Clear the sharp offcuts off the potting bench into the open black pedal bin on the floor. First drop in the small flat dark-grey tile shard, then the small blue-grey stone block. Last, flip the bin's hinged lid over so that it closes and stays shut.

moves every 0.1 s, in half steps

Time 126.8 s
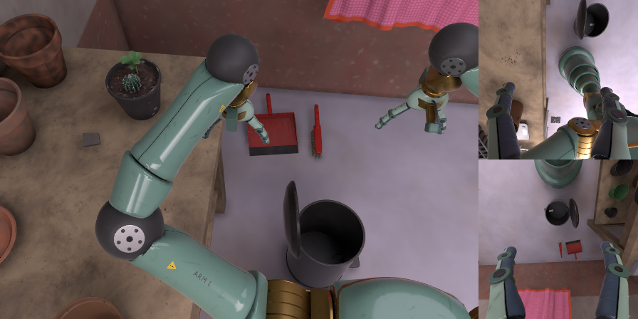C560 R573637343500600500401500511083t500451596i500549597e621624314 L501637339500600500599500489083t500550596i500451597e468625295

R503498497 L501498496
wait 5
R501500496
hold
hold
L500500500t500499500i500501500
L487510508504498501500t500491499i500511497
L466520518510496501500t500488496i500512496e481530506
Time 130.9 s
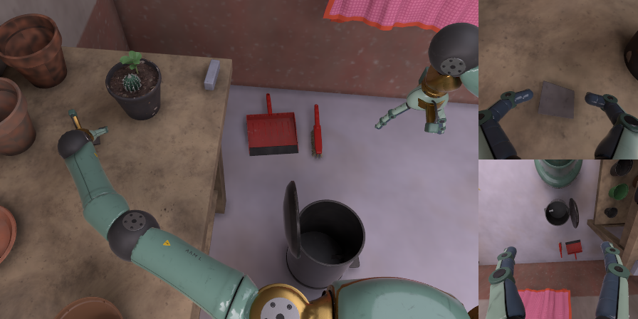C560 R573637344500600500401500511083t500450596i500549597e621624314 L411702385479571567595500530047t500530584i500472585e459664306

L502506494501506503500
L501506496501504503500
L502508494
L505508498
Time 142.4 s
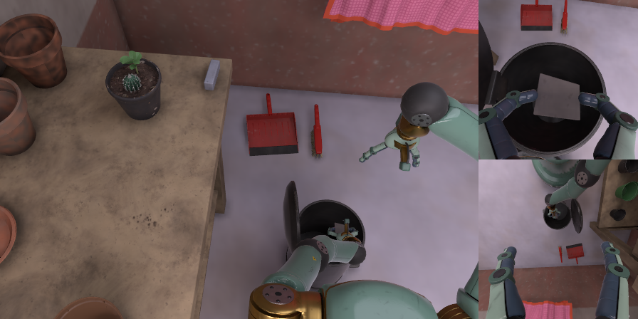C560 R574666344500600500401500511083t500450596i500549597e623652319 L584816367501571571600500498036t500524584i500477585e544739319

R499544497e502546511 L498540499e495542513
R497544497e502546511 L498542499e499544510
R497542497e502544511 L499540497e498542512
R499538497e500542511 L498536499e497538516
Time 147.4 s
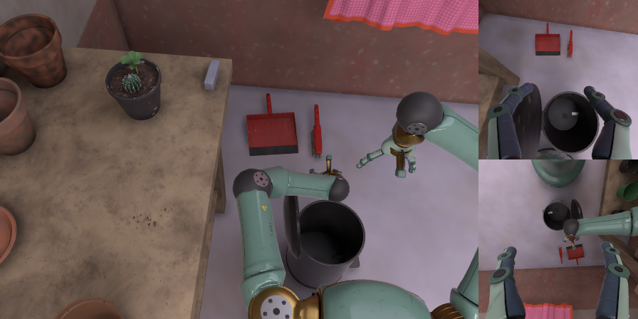C560 R573671343500600500401500511083t500450596i500549597e624657320 L563759392501572569600500498053t500532597i500469597e509701346

L466402537497500501500
L465400539
L465400539
L466402537
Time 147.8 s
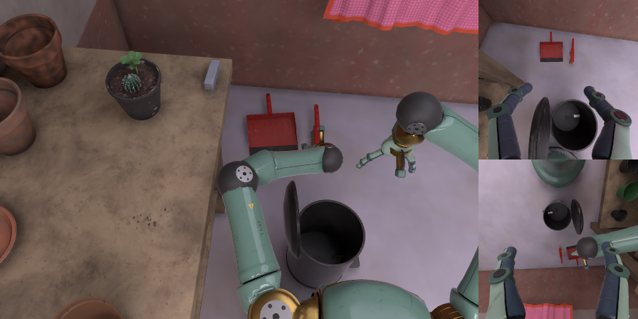C560 R573671343500600500401500511083t500450596i500549597e624657320 L556740400501573568600500498053t500532597i500468597e502689344

L466402537498500499500
L466402537
L463402538e494460487
L461404539499498502500
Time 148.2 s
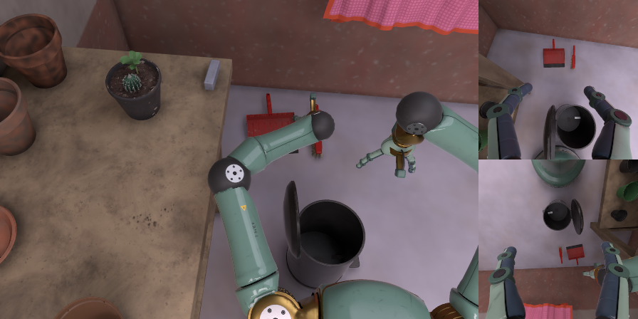C560 R573671343500600500401500511083t500450596i500549597e623657320 L547716409501574567600500498053t500532597i500468597e498679341

L455406537
L447412537
L438418538
L427428538503500499500
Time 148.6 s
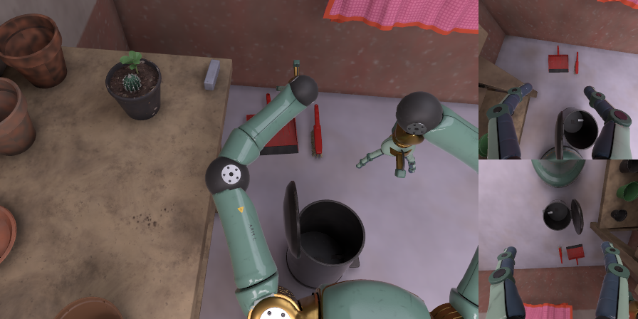C560 R573671343500600500401500511083t500450596i500549597e623658320 L535698418501574567600500499053t500532597i500468597e497674339

L419438537
L412450535504498501500
L407460531506498502500
L401472529506500500500
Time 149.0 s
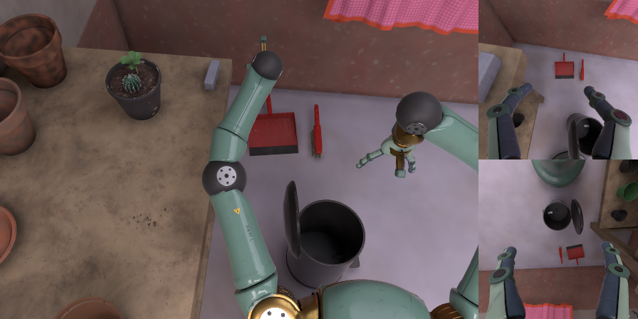C560 R573671343500600500401500511083t500450596i500549597e623658320 L514688426500572570600500500053t500532597i500468597e495674338

L397484528506498500500
L396500525506496500500
L402512519506498500500
L422522511506498502500
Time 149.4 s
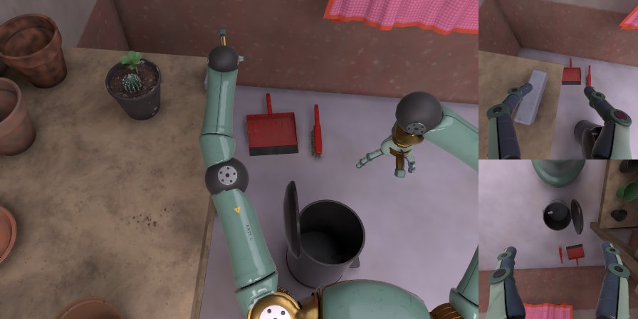C560 R573671343500600500401500511083t500450596i500549597e623658320 L492689432499569573600500501053t500532597i500468597e497677340

L446528504504496501500
L465524498504498501500
L479516495
L491508495
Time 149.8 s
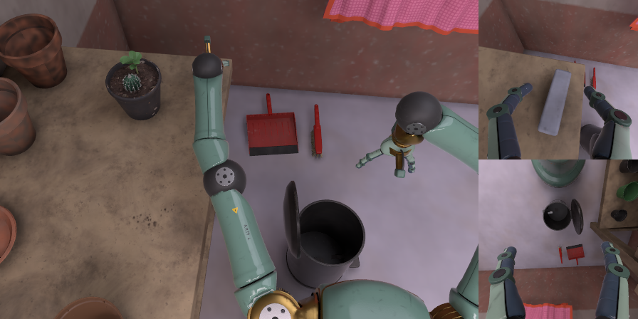C560 R573671343500600500401500511083t500450596i500549597e623658320 L484693433498567574600501502053t500532597i500468597e495680340

L500502494500498500500
hold
hold
hold
L503498492500502500500
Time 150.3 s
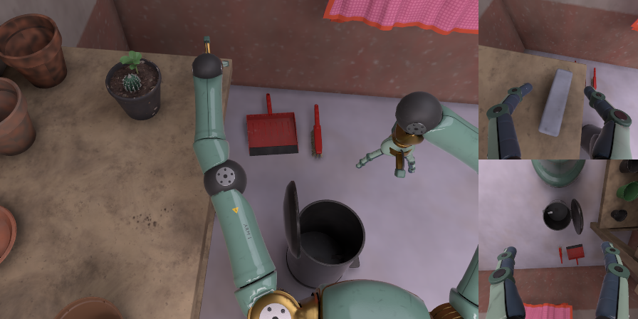C560 R573671343500600500401500511083t500450596i500549597e623658320 L484694433497567574600501503053t500532597i500468597e496681340

L503502492500508500500
L503506491503516499500
L502512488503524499500
L500518487503528499500
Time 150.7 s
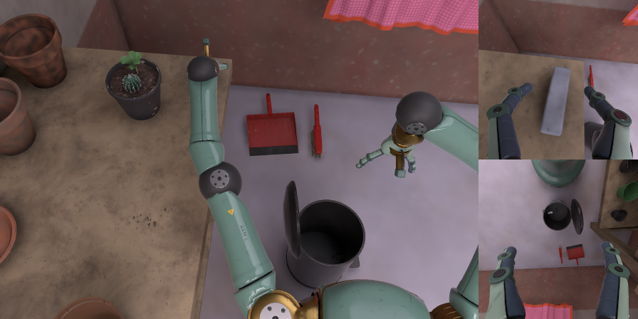C560 R573671343500600500401500511083t500450596i500549597e623658320 L484695432506567574600500492053t500532597i500468597e493682340

L501528490500520500500
L501534492500510500500
L503530492
L503520492
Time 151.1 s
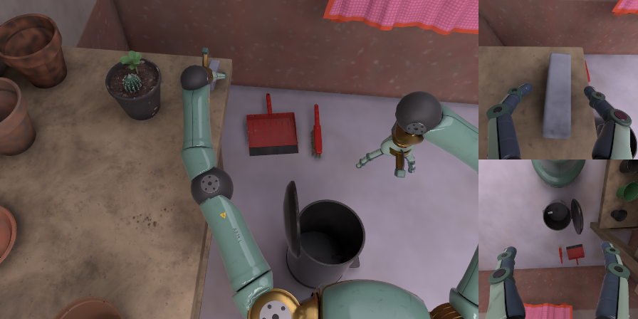C560 R573671343500600500401500511083t500450596i500549597e623658320 L484702432514566573598500482053t500532597i500468597e488686338

L505510493
hold
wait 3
Lt500497500i500504500
hold
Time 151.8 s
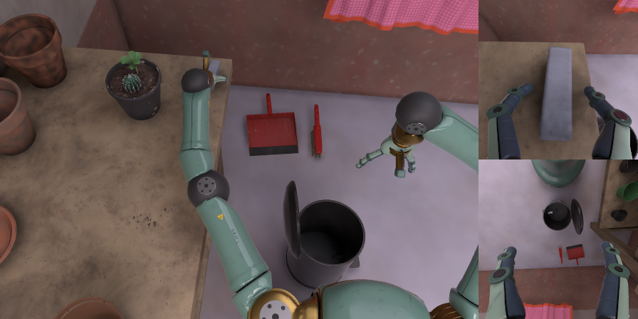C560 R573671343500600500401500511083t500450596i500549597e623658320 L484704432514567573598500482053t500532597i500468597e487687338

Lt500497500i500504500
Lt500498500i500505500
Lt500498500i500505500
Lt500503500i500505500
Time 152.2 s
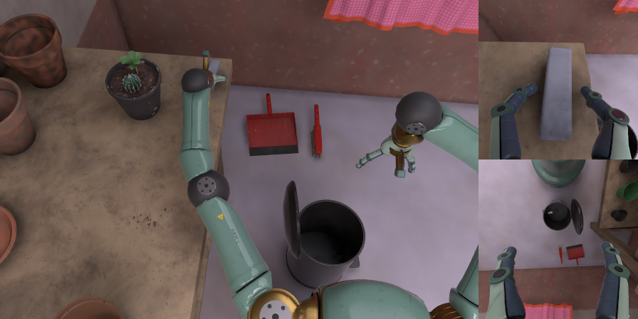C560 R573671343500600500401500511083t500450596i500549597e623658320 L484703432514567573598500482043t500528597i500474597e487687338

Li500505500
Li500505500
Li500505500
Li500506500
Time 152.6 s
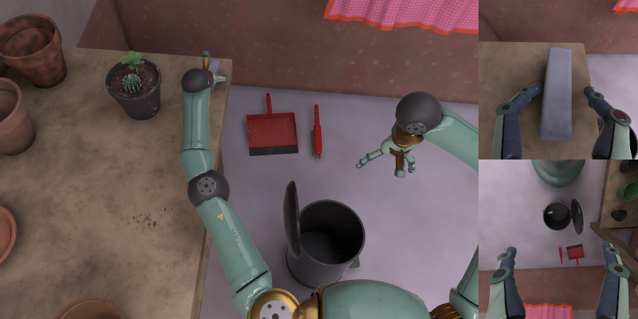C560 R573671343500600500401500511083t500450596i500549597e623658320 L484703432514567573598500482041t500532597i500480597e487687338

Li500506500
Li500506500
Lt500495500i500507498
Lt500480497i500524488
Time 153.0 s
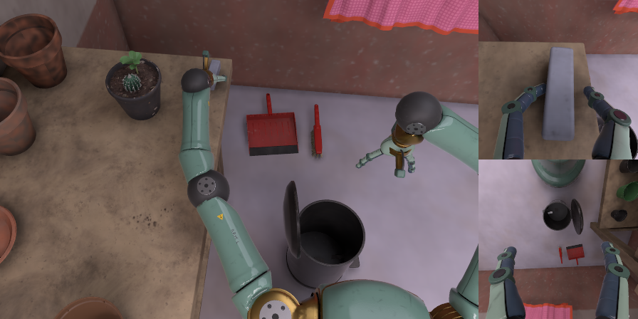C560 R573671343500600500401500511083t500450596i500549597e623658320 L484703432514567573598500482036t500532597i500484597e487687338

Lt500466488i500536470
Lt500464479i500536459
Li500533464
Lt500463476i500536461
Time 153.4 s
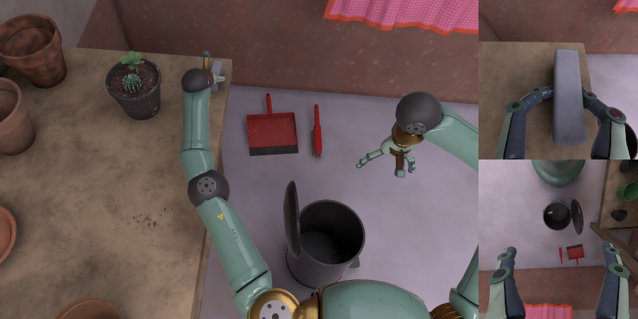C560 R573671343500600500401500511083t500450596i500549597e623658320 L484704432514567573598500482018t500522596i500493593e487687338

L502490494
L502480494499500502500t500465477i500537459
L504468495t500466478i500537458
L502458494
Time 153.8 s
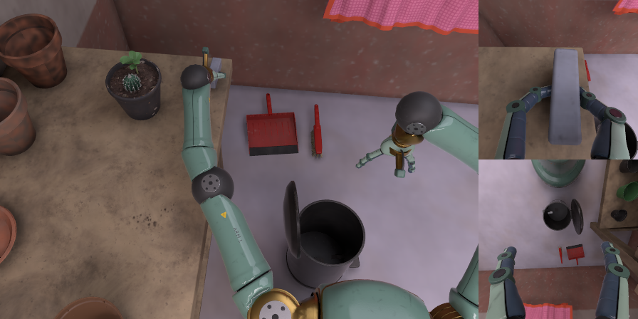C560 R573671343500600500401500511083t500450596i500549597e623657320 L484700432513567573598500482018t500521595i500492594e490685339

L503464491e567476519
L506482489
hold
hold
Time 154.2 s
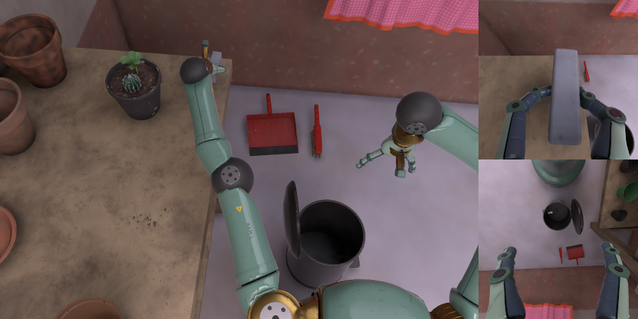C560 R573671343500600500401500511083t500450596i500549597e623657320 L485695432513567573598500482018t500521595i500492594e499681342

hold
hold
hold
L515482486e452500485
L533468478498500499500e433494472
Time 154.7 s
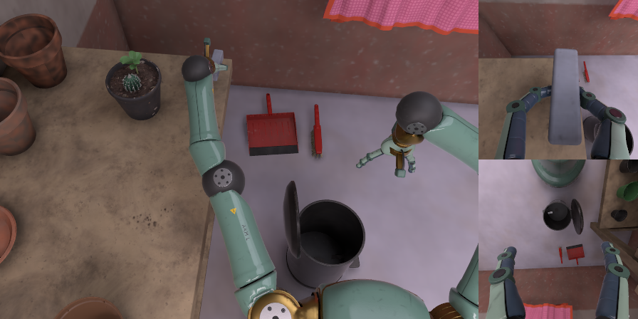C560 R573671344500600500401500511083t500450596i500549597e623658320 L486693431513567573598500482018t500521595i500492594e495681340

L560472468496500499500e448492473
L588474467497500501500
L602492470496500501500t500466479i500537457
L605510473496500501500
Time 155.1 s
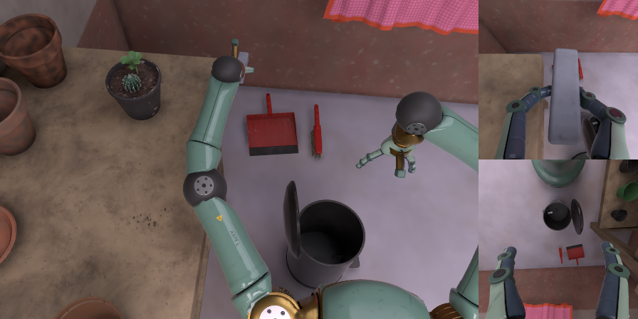C560 R573671343500600500401500511083t500450596i500549597e624658320 L505690425513570571598500482018t500521595i500492594e486679335

L604520475496500501500
L601528478496500501500
L600532480
L600534480496502501500
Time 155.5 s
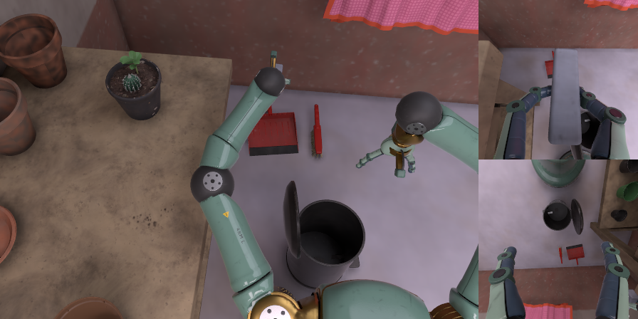C560 R573671343500600500401500511083t500450596i500549597e623658320 L527697421512572569598500482018t500521595i500492594e489679337

L600534480496502501500
L596536479497500501500
L593542477496500501500
L588550473e550510520
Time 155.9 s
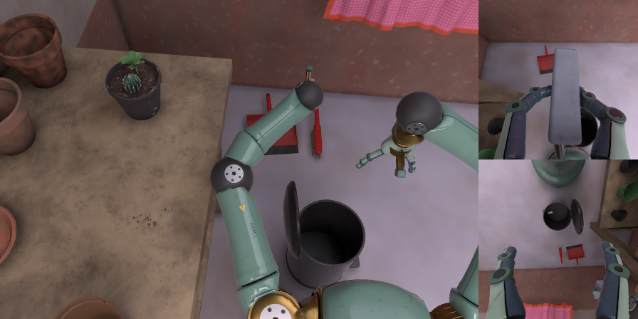C560 R573671343500600500401500511083t500450596i500549597e623658320 L548707417512574566598500482018t500521595i500492594e499680341

L581558469496500501500e547512517
L571566468e540518514
L561576464496500501500
L550580460
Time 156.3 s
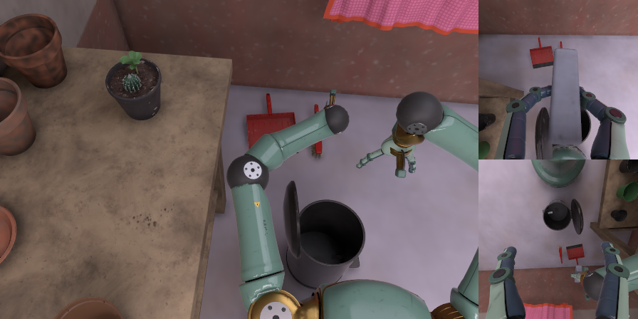C560 R573671343500600500401500511083t500450596i500549597e624657320 L563723410512576564598500482018t500521595i500492594e507683344

L540586459496500501500
L530588457
L522592457496502501500
L517592457
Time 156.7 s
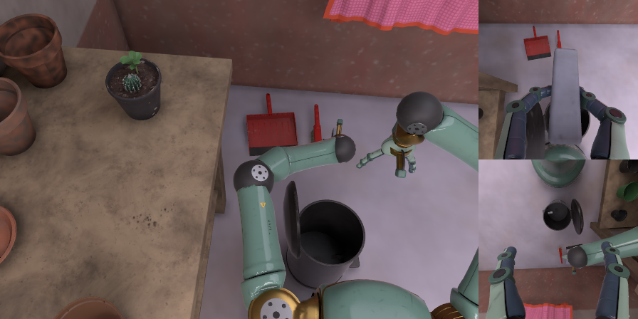C560 R573671343500600500401500511083t500450596i500549597e624657320 L569743402512578561598500481018t500521595i500492594e510691346

L515592457497500501500
L515592457496500501500
L515594457496500501500
L513594458497500501500e526552498
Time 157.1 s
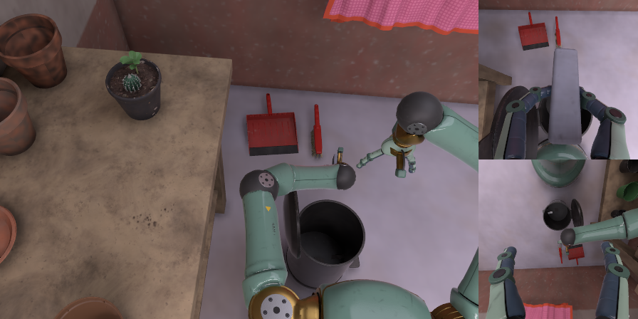C560 R573671343500600500401500511083t500450596i500549597e624657320 L573765392511580559598500481018t500521595i500492594e513703346

L515592458497500501500e529552497
L515592457496500501500
L515592457496500501500i500537455
L515592457
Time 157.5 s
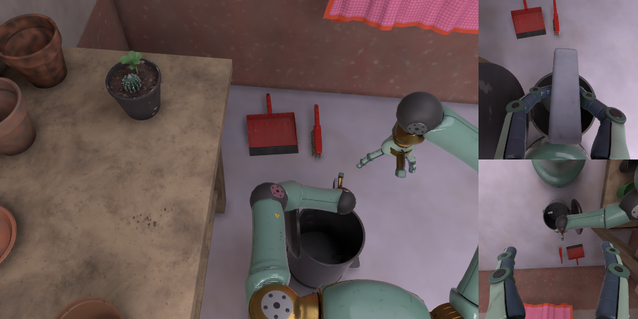C560 R573671343500600500401500511083t500450596i500549597e623658320 L576783385511581557598500481018t500521595i500492594e519715345

L513592456497500501500
L515592458496500501500
L515592458496500501500
L513592456
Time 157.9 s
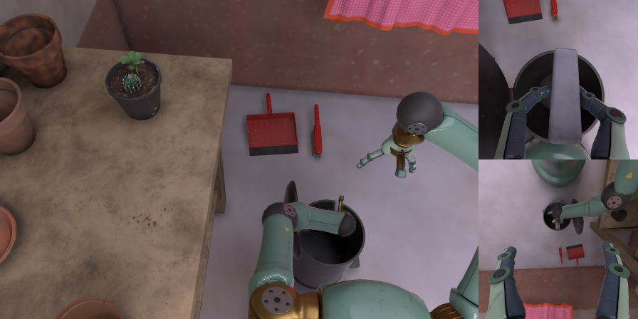C560 R573671343500600500401500511083t500450596i500549597e623658320 L580807375510583555598500481018t500521595i500492594e526730339

L513592456497500501500
L515590458496500501500
L513576464
L508558471498502499500
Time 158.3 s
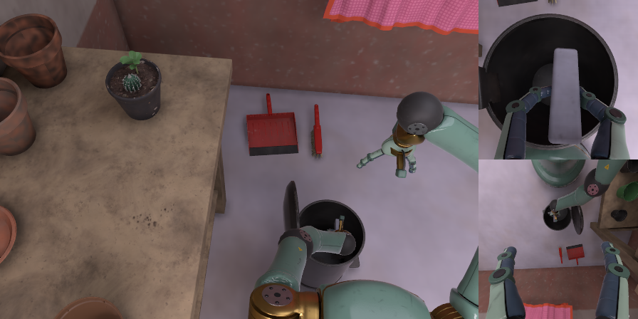C560 R573671343500600500401500511083t500450596i500549597e623658320 L583826366510584553598500481018t500521595i500492594e537743327

L505540480
L505524487
L501510492
hold
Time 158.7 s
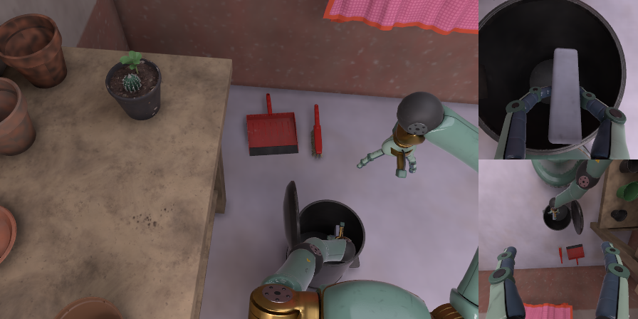C560 R573671343500600500401500511083t500450596i500549597e623658320 L584831364511585552598500480018t500521595i500492594e543748320

hold
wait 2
Lt500479492i500528480
Lt500498500i500504499
L499498497t500502500i500499500
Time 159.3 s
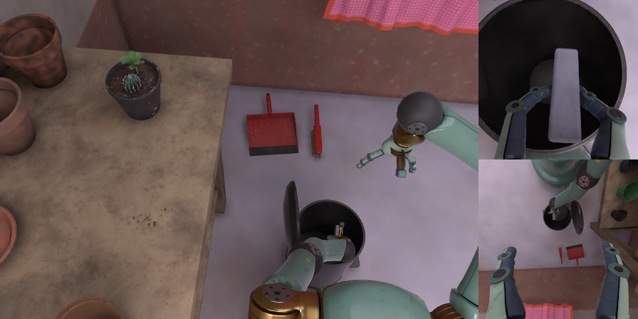C560 R573671343500600500401500511083t500450596i500549597e623658320 L584831364511585552598500480021t500522595i500491595e542748320

Lt500503500i500497500
Lt500508500i500486500
Lt500516501i500476501
L498496499t500510501i500480502
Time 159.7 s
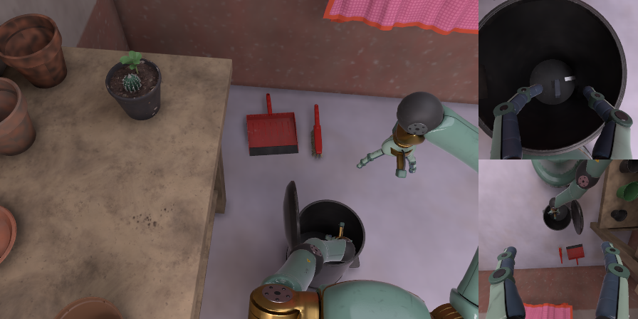C560 R573671343500600500401500511083t500450596i500549597e623658320 L584831364511585552598500480049t500534596i500475596e543748319

Lt500503501
Lt500498500i500495500
hold
hold
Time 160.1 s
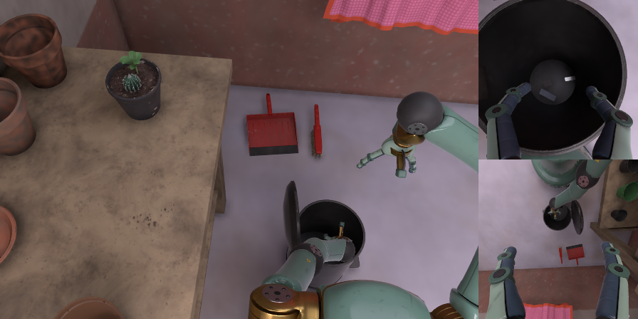C560 R573671343500600500401500511083t500450596i500549597e623658320 L584831364511585552598500480056t500534596i500467597e543748319

hold
hold
Rt500503500i500495500 L498476506500498500500
Rt500512500i500488500 L497452514
Rt500512500i500489500 L496428524502498501500e464452561
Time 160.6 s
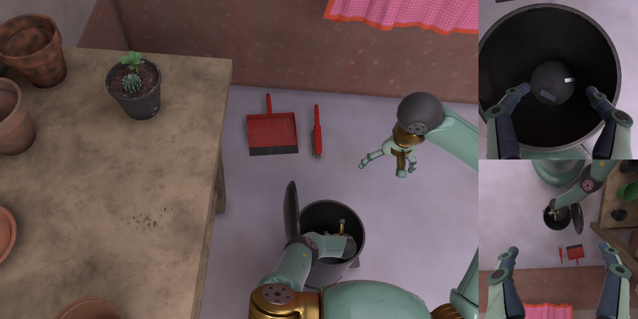C560 R573671343500600500401500511077t500455597i500543597e623658320 L584826366510585552598500481057t500534596i500466597e539745325

Rt500510499i500490499 L496410530
Rt500503501i500494501 L494402534503498499500
R501502498t500516500i500472497 L496402535503498499500
R506520496502500501500t500499500i500499500e516504497 L496402537502498501500
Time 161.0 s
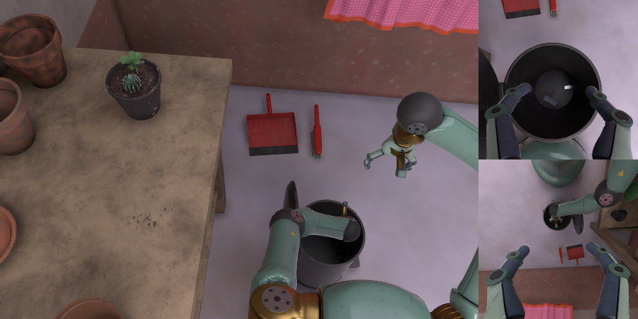C560 R573671343500600500401500511058t500464597i500533597e624658320 L583808373510584554598500482057t500534596i500466597e530731337

R513542494504498499500t500497499e531506490 L493402538502498501500
R520566492506498500500t500494499e546510482 L489404538503498499500
R524586492508498501500e553524487 L485406542503498499500
R525596490508496501500t500501500e553538495 L480410546503498499500
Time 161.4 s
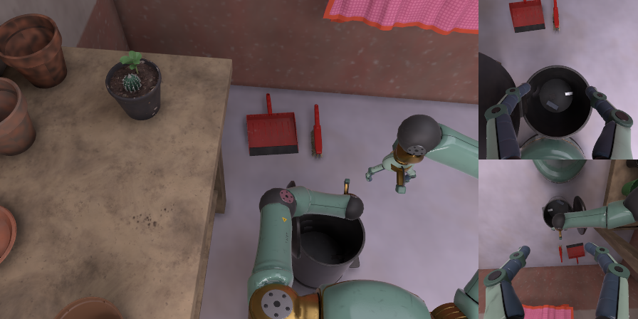C560 R577682343500600504401499510056t500465597i500532597e633660317 L581787381509583556599500484057t500534596i500466597e524718344

R522598491508496501500e546546501 L474414550503498499500
R515598493508496501500e537546504 L469416553504496501500
R506598494510496501500e528552512 L464418555
R498598495510496501500 L457424557503498499500
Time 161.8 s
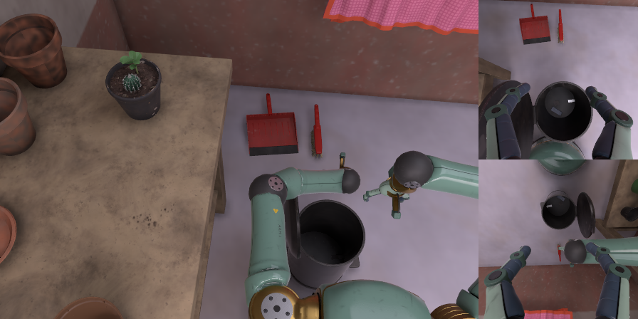C560 R581707341498599511400498506056t500466597i500533597e641670317 L574767395507581557599501486057t500534596i500466597e517706346

R489598494510496501500 L454428558503498499500
R479598495510498501500 L451432561503498499500
R471594498510498501500 L448436562503498499500
R462592499510496501500 L445438561502498501500
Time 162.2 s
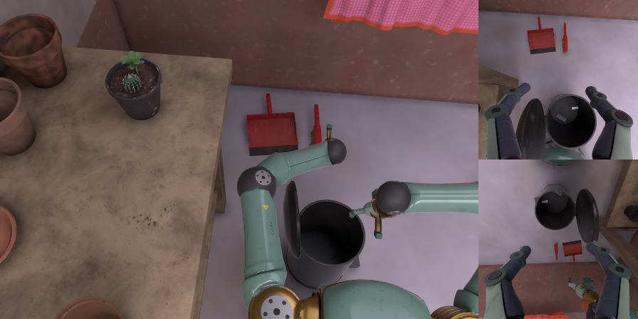C560 R578727341497598518400496504056t500466597i500533597e640680323 L565753407507581559599500487057t500534596i500466597e511699346

R456588499508496501500 L448438558504498501500
R447584500508496501500e448546541 L458448549
R442582501510496501500e440544538 L468460537503498499500
R438578502510496501500 L477472524
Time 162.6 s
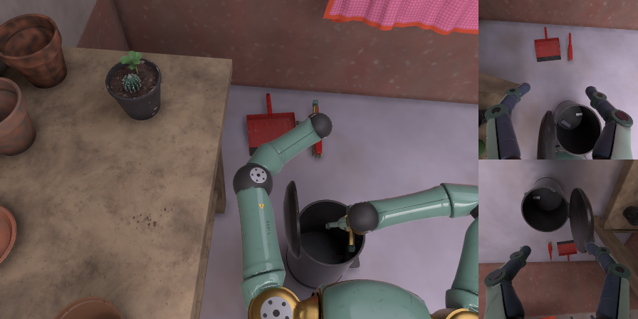C560 R566749342496597525400495501056t500466597i500533597e628690332 L554741420507579560599500489057t500534596i500466597e510695346

R435576503508498501500 L484480516
R435574503508498501500 L492488506
R437572503509496503500
R447560500508496503500
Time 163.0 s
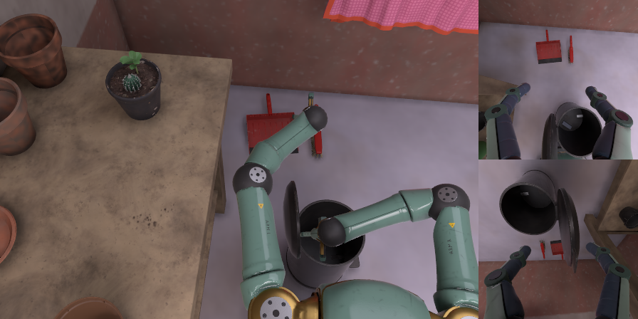C560 R553763343495595530400495498056t500466597i500533597e613703337 L551738422507579561599500489057t500534596i500466597e510695346

R460544501506498500500
R472530501
R483520500502500501500
R492510497
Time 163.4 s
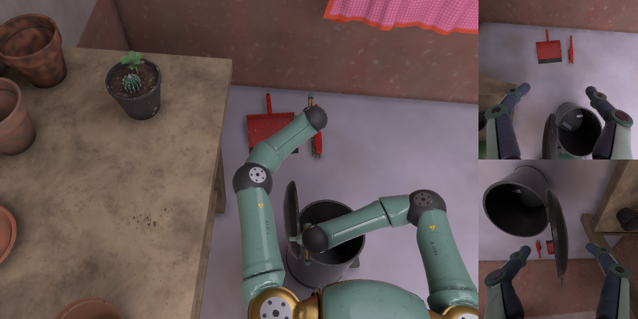C560 R545773343494594534400494497056t500466597i500533597e605709337 L551738422507579561599500489057t500534596i500466597e510695346

R499502497
hold
hold
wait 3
R501496498 L502496494
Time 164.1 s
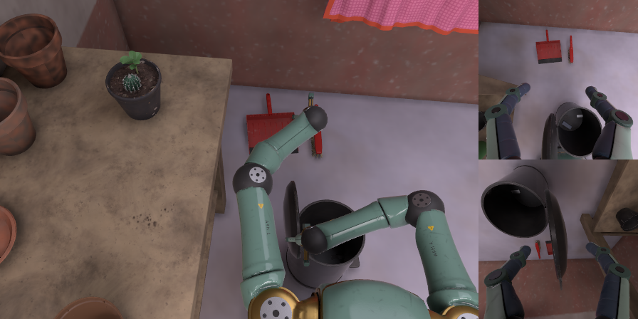C560 R544774343493594534400494497056t500466597i500533597e605710337 L551738422507579561599500489057t500534596i500466597e510695346

hold
hold
hold
R504520512502500501500
R506542525e499520497
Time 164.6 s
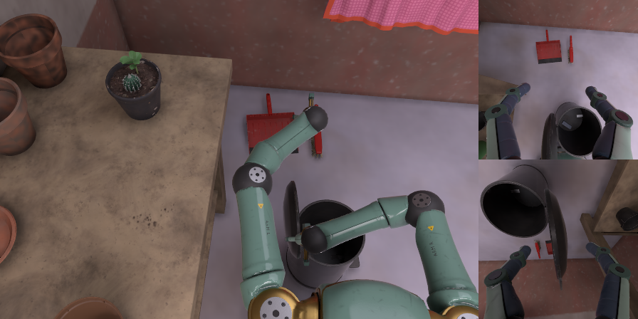C560 R545775344493594534400494497056t500466597i500533597e605711337 L552738422507579561599500489057t500534596i500466597e509695346

R504554531e498526495
R505554535e494530494
R511546529501500504500e503526492
R518536521502502507500
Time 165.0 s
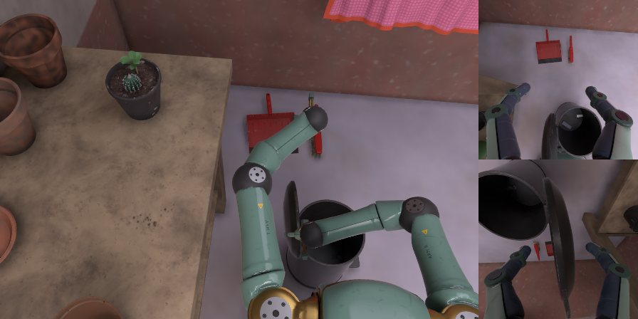C560 R545786351493594534400493497056t500466597i500533597e604716335 L552738422507579561599500489057t500534596i500466597e509695346

R531520513506504513500
R545506505508506520500
R563504503508510526500
R573510502508514532500
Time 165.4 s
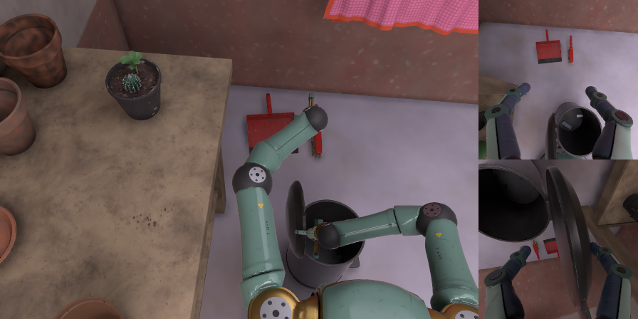C560 R555790354481590539402479501059t500466597i500536597e617719332 L551738422507579561599500489057t500534596i500466597e510695346

R577518504507514534500
R575524503507514534500i500497500
R571530502508516532500i500496500
R569536503506516532500i500496500
